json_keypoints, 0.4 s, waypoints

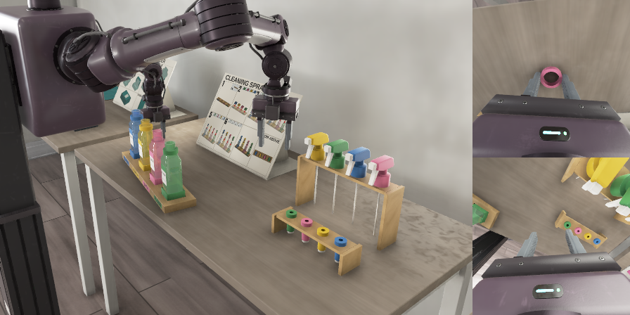R 476 -345 237, 0 0 -100, 56 -83 0, 58. L 539 408 15, 0 0 -100, 98 -18 0, 43. Base. Camera -296 -1156 679, 57 72 -40, 78 -62 0
{"right": {"points": [476.3, -345.7, 356.6, 454.3, -313.1, 236.7, 497.9, -377.6, 236.4]}, "left": {"points": [538.5, 408.4, 134.9, 569.6, 402.4, 15.0, 508.1, 413.7, 14.8]}, "base": [0.0, 0.0, 0.000]}

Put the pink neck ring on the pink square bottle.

{"left": {"points": [538.4, 402.0, 152.8, 566.8, 396.6, 33.0, 511.0, 406.9, 32.7]}, "base": [0.0, -0.1, 0.000]}
